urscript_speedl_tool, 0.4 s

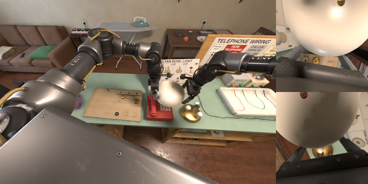R 309 516 364, -19 98 3, 17 0 99, 110. L 126 517 396, 18 98 -4, -17 -1 -99, 110. Base. Head 22 53. Camera 704, 0 80 60, 100 0 0

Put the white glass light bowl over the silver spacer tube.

speedl(in_tool([0.000, 0.000, 0.000, 0.00, 0.00, 0.00]), a=5) # right
rq_move(1) # right
speedl(in_tool([0.000, 0.000, 0.000, 0.00, 0.00, 0.00]), a=5) # left
rq_move(0) # left
set_base([0.000, 0.000, -0.083])
set_head([0.00, 0.00])
